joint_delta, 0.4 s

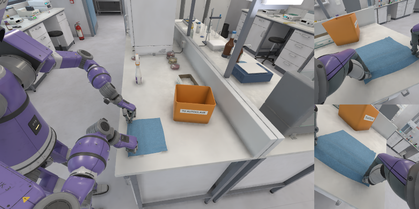R joints 74 34 -96 118 -156 82 -89, 403 -45 23, -2 0 -100, 100 2 -2, 0, tips 15 39 125, 16 53 126, 6 44 70, -10 40 62. L joints 55 63 -76 122 26 -48 83, 400 145 23, -2 -34 -94, -100 0 2, 0, tips 16 -39 126, 16 -52 126, 6 -43 69, -10 -40 61. Torso joints 523. Camera 474 -427 673, 11 73 -68, 99 -13 2

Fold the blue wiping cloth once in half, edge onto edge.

R530504521515543519485501t502516494i503485495m500500496r500500496 L533509514519553474477500t499491497i501507498m500499497r500498498
